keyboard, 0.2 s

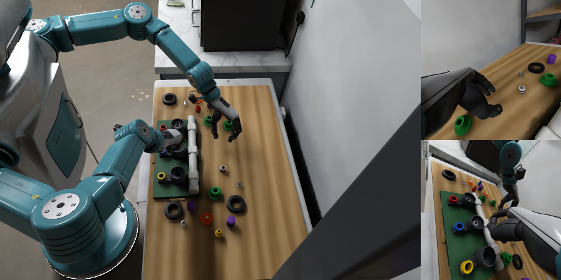R -97 780 524, 0 100 0, 75 0 67, 0, tips 32 78 94, 29 110 121, 5 40 64. L 73 818 626, -8 91 -41, -98 0 19, 34, tips 15 -22 124, 21 -71 126, 4 -71 125. Base. Camera 900, 3 80 60, 100 -3 0

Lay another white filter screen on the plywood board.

R> a16 f13 w5 L> a1 f1 w6
